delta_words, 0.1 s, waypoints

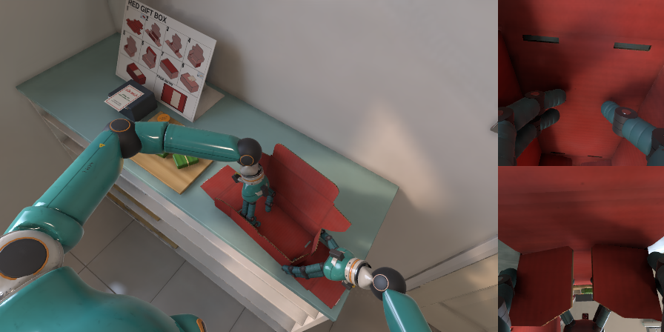R 209 794 269, -57 63 53, -68 0 -73, 126, tips 0 -73 146, 12 74 146, -12 81 142. L 90 804 377, 24 93 -28, 68 5 73, 38, tips 0 29 145, 12 -23 145, -12 -29 146. Base. Camera 1645, 5 82 56, 100 -7 0

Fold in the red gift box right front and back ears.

R left 2 down 1 away 1 tipaway 0 close 8t500513504i500486504m500494502 L left 2 down 8 near 1 tipaway 0 open 15t500506501i500482505m500499500 B500500500
